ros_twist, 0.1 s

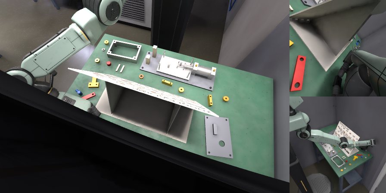R 729 -154 836, 23 4 -97, -16 99 0, 13, tips 22 33 129, 23 78 131, 8 53 81, -13 50 72. Base. Camera 787 136 1405, -37 -14 -92, -33 94 -1

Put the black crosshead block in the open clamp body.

twist: {linear: {x: -0.015, y: -0.024, z: 0.043}, angular: {x: 0.00, y: 0.00, z: -0.05}}
gripper: {position: 0.010}
thumb: {thumb_x: 0.000, thumb_y: 0.000, thumb_z: 0.000}
index: {index_x: 0.000, index_y: 0.000, index_z: 0.000}
middle: {middle_x: 0.000, middle_y: 0.000, middle_z: 0.000}
ring: {ring_x: 0.000, ring_y: 0.000, ring_z: 0.000}
cmd_vel: {linear: {x: 0.000, y: 0.000}, angular: {z: 0.00}}
